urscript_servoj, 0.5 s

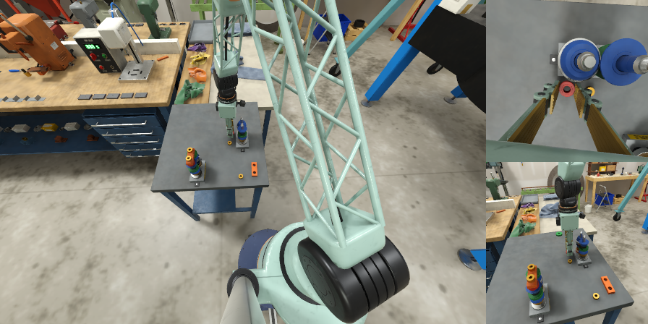R joints -20 48 111 0 20 115, 711 247 49, 1 0 -100, -100 9 -1, 37. Torso joints 260. Camera 47 206 793, 51 -3 -86, -5 -100 0
servoj([-0.3486, 0.8361, 1.9418, -0.0081, 0.3548, 2.0128])
rq_move(202)
set_torso([0.260])

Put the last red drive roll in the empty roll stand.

servoj([-0.3450, 0.7579, 1.9376, 0.0093, 0.4407, 1.6721])
rq_move(214)
